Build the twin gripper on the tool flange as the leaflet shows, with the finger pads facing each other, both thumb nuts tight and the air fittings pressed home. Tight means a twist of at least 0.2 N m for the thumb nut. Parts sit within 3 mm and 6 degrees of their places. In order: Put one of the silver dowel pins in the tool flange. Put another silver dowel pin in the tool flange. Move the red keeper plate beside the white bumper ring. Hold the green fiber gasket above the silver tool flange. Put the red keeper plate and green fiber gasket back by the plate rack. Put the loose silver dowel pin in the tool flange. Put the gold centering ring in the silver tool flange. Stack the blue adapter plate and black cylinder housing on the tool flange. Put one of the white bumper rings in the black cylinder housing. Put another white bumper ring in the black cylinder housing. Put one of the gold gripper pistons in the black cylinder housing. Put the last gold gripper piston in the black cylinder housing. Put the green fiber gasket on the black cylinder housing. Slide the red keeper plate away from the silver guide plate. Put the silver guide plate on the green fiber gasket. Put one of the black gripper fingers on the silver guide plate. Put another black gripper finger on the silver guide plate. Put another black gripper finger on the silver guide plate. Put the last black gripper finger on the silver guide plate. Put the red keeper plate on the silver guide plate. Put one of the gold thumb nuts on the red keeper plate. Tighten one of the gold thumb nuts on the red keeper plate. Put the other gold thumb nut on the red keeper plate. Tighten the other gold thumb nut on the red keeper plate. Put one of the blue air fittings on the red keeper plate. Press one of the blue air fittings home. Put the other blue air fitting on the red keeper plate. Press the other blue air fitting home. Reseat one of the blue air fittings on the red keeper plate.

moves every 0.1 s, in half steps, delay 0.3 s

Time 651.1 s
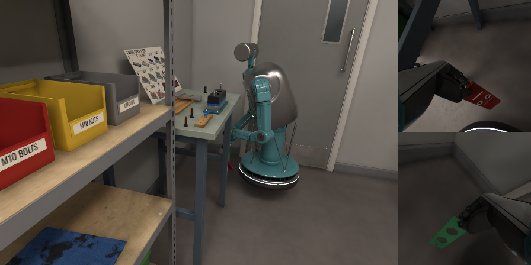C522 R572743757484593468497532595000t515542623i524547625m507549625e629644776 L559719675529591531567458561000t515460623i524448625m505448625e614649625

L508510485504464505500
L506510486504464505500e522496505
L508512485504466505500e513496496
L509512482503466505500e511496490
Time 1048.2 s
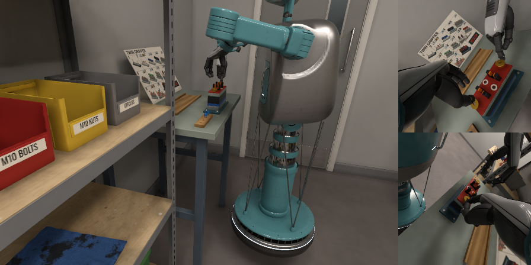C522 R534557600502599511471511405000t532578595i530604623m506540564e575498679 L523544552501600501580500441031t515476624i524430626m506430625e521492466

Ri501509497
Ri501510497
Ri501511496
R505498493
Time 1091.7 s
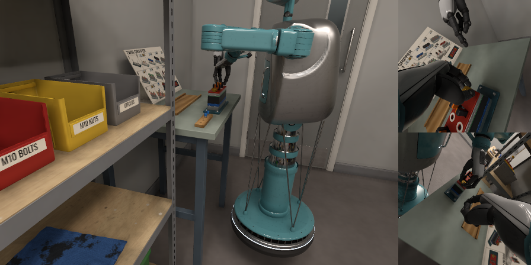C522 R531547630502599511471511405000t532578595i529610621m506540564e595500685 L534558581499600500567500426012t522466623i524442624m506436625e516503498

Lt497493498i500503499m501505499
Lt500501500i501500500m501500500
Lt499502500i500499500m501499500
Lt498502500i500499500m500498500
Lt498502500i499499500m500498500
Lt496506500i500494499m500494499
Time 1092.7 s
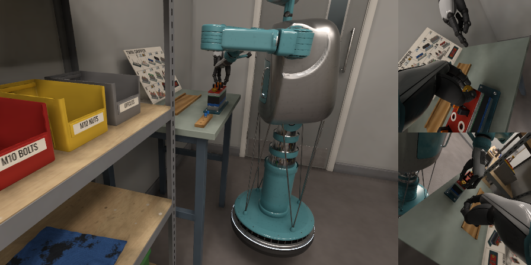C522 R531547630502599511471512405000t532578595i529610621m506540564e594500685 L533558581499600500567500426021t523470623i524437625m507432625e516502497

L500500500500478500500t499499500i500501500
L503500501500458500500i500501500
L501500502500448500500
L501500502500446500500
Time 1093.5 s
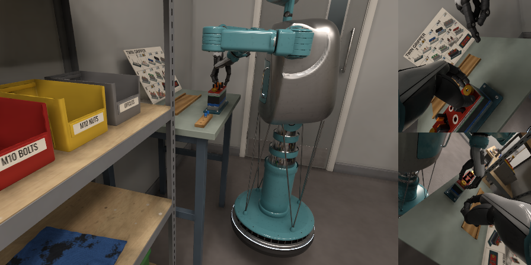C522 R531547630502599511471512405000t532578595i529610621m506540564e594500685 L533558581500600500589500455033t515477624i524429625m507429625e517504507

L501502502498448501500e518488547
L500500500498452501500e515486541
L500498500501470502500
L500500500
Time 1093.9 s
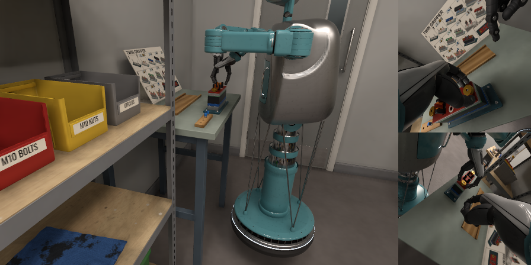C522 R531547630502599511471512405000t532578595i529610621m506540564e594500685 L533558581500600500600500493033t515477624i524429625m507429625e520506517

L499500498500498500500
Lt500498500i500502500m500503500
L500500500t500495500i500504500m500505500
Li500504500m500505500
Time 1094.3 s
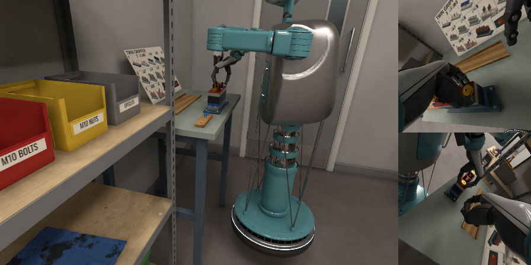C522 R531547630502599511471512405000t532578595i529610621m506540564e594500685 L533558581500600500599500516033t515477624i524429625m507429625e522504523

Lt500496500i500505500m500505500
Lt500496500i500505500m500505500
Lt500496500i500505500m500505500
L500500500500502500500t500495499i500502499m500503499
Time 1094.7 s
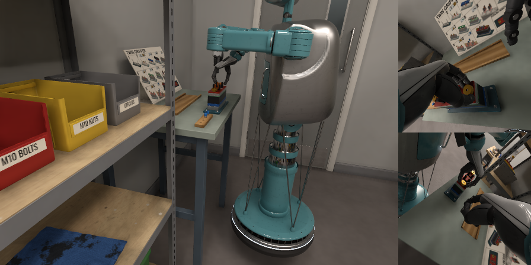C522 R531547630502599511471512405000t532578595i529610621m506540564e594500685 L533558581500600500599500517026t515473624i524432625m507433625e522504523

L500500500500516500500t502482494i499508497m499509496
L501500502500530500500t503469488i498514495m499514493
L500500500500538500500t504466485i497516494m499516492
L498500501500538500500t503467485i497517494m499517492
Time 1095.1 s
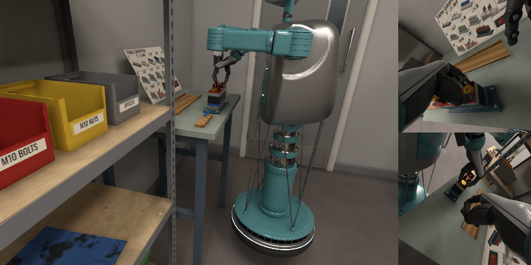C522 R531547630502599511471512405000t532578595i529610621m506540564e594500685 L533558581500600500599500516021t515472625i524436626m507436626e522504522

L498500501500538500500
L499498503500538500500t500467485
L499498503500538500500m501515493
L501500502500538500500
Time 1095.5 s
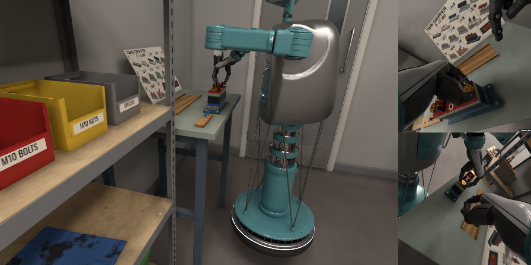C522 R531547630502599511471512405000t532578595i529610621m506540564e594500685 L533558581500600500600500491017t518469624i523436625m505438624e520503517

L501498502502538499500t495468485m502513494e491510462
L502498504502540499500
L502498504500540500500t491469486i498519493
L503500505500540500500
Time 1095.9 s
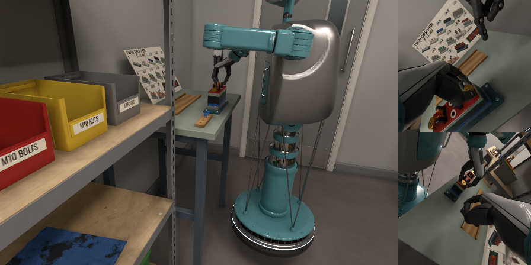C522 R531547630502599511471512405000t532578595i529610621m506540564e594500685 L533558580499600499593500464016t523468624i523436625m504440624e518501510

L503500505499540498500t490468486
L503498505501538497500
L501500502500524500500t490468485i496515494
Lt491468485i497512495m499516492
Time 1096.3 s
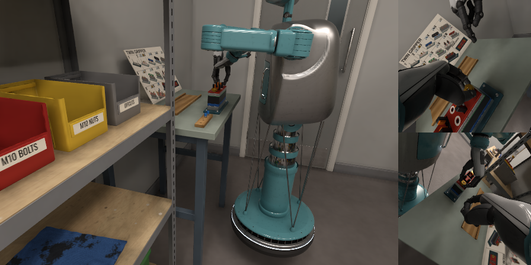C522 R531547630502599511471512405000t532578595i529610621m506540564e594500685 L533558580499600499579500439016t523468624i525436625m506439624e516503502

hold
hold
L499496498t489468485
L499494498
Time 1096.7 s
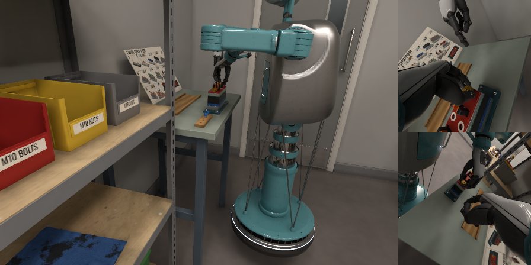C522 R531547630502599511471512405000t532578595i529610621m506540564e595500685 L533558581499600500567500426015t521468624i524439624m506437625e516503498

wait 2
L496492497t489469485
L496490497
hold
L497490499t488469485i498513496m500517492
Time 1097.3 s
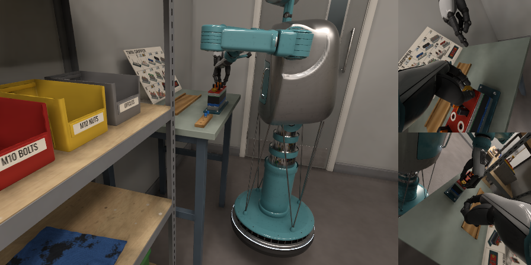C522 R531547630502599511471512405000t532578595i529610621m506540564e594500685 L534558581499600499568500426016t520468624i524438624m506436625e516503498

hold
hold
L496488497
L496486497t488469485
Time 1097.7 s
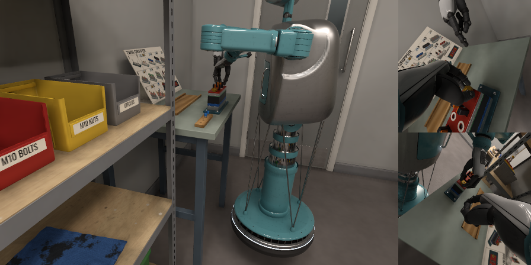C522 R531547630502599511471512405000t532578595i529610621m506540564e594500685 L534558581500600499567500426016t519468624i524438624m506436625e516503498

hold
L495488498
Lt510488495i498508497m498515494
Lt512490496i499505498m498514494
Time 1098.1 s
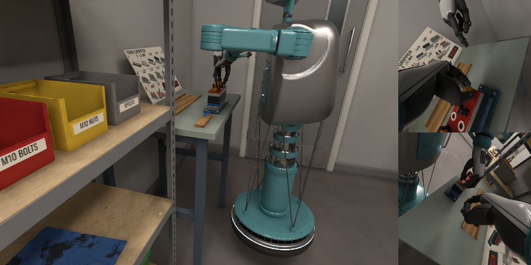C522 R531547630502599511471512405000t532578595i529610621m506540564e594500685 L534556581499600500567500426006t511460621i523443624m508437625e516501498

Lt509518509i502490505m499499502
Lt506513508i503491505m498503501
Lt505511508i502493505m498504501
Li501500502
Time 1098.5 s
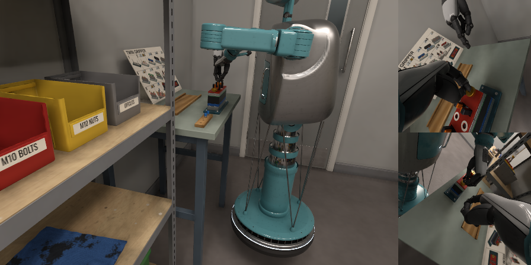C522 R531547630502599511471512405000t532578595i529610621m506540564e594500685 L533555581499600500567500426000t509448616i521453620m508442624e516501497

Lt501507501i500495501m500496500
L500498500t501515500i501487500m500489500
L500492500t501507500i500495500m500499500
L498478496t500507500i500495500m500497500
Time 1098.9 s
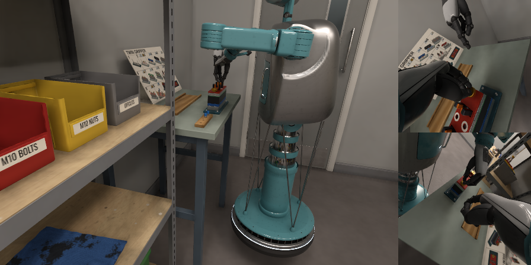C522 R531547630502599511471512405000t532578595i529610621m506540564e594500685 L533555581499600500567500426000t515459624i524445626m506445625e516501497

L497466490t500506500i500495500m500495500
L491456473t500506500m500492500
R499500498 L485454456t500504500
R499500489 L481462442500502500500
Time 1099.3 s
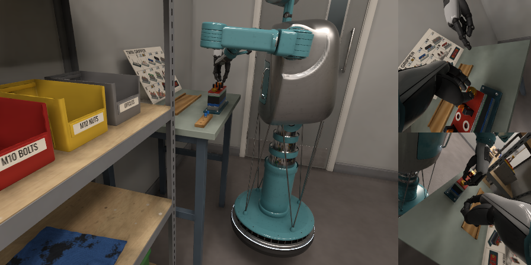C522 R531547630502599511471512405000t532578595i529610621m506540564e594500685 L533553580499600499567500426015t515469624i524438626m506440625e516500497

R499500479 L480474434499504498500
R498500468 L478480431499506498500e513492412
R498500459 L477484429500508500500
R498500454 L479490428500510500500
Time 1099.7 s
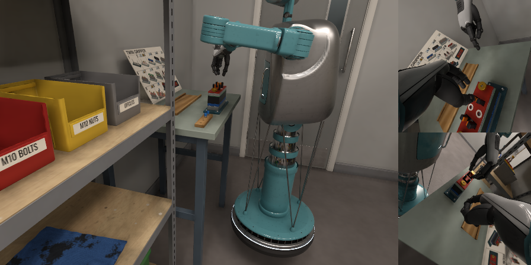C522 R531547629502599511471512405000t532578595i529610621m506540564e594500685 L530544572499600500567500426027t515474624i524432625m506432625e516495486

R496502455 L479496428500510500500
R496502455 L477500429500510500500
R496502455 L479504428499510498500
R496506455 L479508428499510498500e551512416
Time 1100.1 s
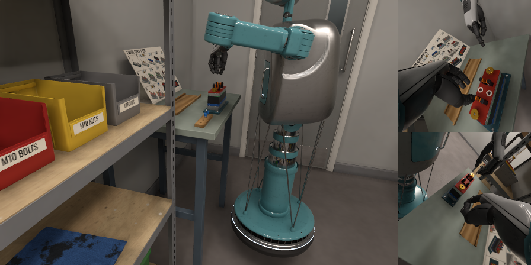C522 R530547621502599512471512405000t532578595i529610621m506540564e589499684 L526540556500600500562500422027t515474624i524432625m506432625e520495466

R496508455 L477514429500510500500
R497512457 L480522430500510500500
R496518460 L481530434499510498500
R498524463 L483540442499508498500
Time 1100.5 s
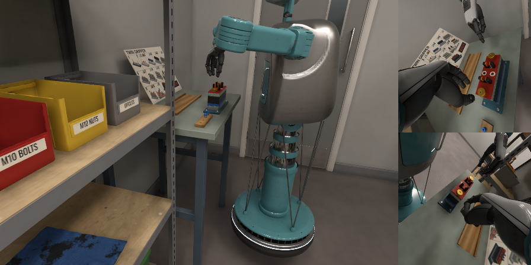C522 R530548611503599512471512405000t532578595i529610621m506540564e581497681 L521541541500600500556500417027t515474624i524432625m506432625e530499447

R500530471e477500489 L485550450500508500500
R501528484 L487560460500508500500
R501522493 L492566470
R501514497 L496572482
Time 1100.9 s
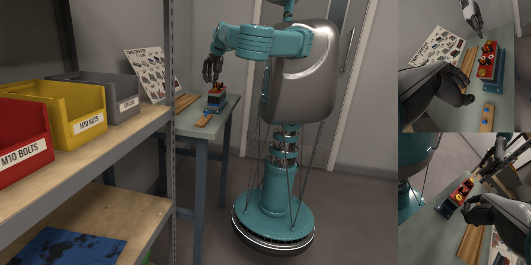C522 R529552602503599512471512405000t532578595i529610621m506540564e574497678 L517547526501600500550500413027t515474624i524432625m506432625e542504434

L498570492
L500558496
L500542500
L501522502
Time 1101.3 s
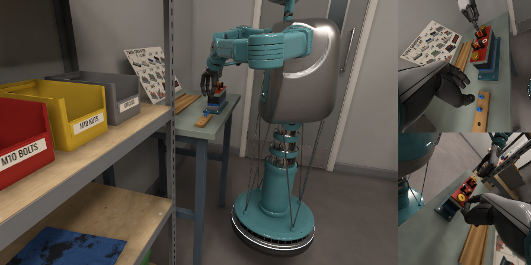C522 R529557599503599511471512405000t532578595i529610621m506540564e572498677 L515562519501600501547500412027t515474624i524432625m506432625e548509429

hold
L500500500
hold
hold
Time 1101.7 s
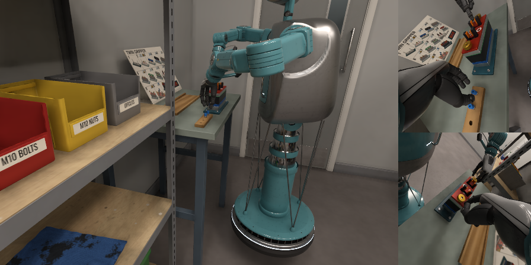C522 R529557599502599511471512405000t532578595i529610621m506540564e572498677 L515571519501600500547500412027t515474624i524432625m506432625e548513429

R502502499
R504504500
R508502498
R507500497
R507500497
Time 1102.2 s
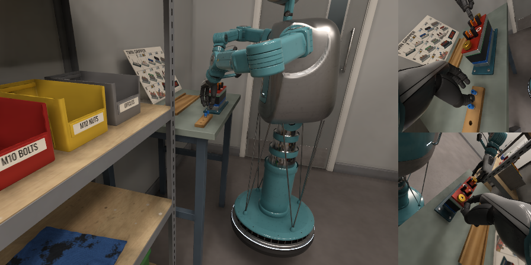C522 R529557599502599511471512405000t532578595i529610621m506540564e572498677 L515571519501600500547500412027t515474624i524432625m506432625e548513429

R510500497
Ri502501500
R505500497
hold
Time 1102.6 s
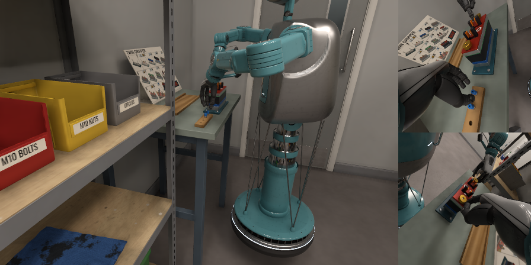C522 R531557599502599511471511405000t532578595i527609622m506540564e572498677 L515571519501600500547500412027t515474624i524432625m506432625e548513429

Ri504501499
Ri505502499
R507500497
R510500497i506502499
R512500497
R513500494
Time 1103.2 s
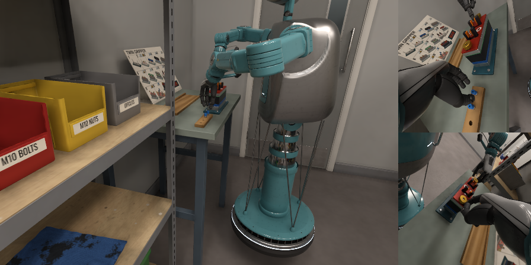C522 R531557599502599511470511405000t532578595i526609622m506540564e573498677 L515571519501600500547500412027t515474624i524432625m506432625e548513429

Ri507501499
hold
Ri508502498
Ri509502498
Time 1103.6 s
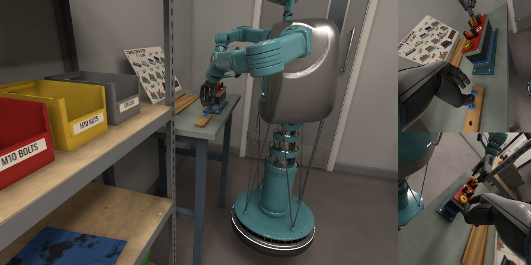C522 R531557599502599512469512406000t532578595i525609622m506540564e573498678 L515571519501600500547500412027t515474624i524432625m506432625e548513429

hold
R513500494i509501499
Ri510500500
R515500495
R517500494i511500500
Ri512502499
R514502493
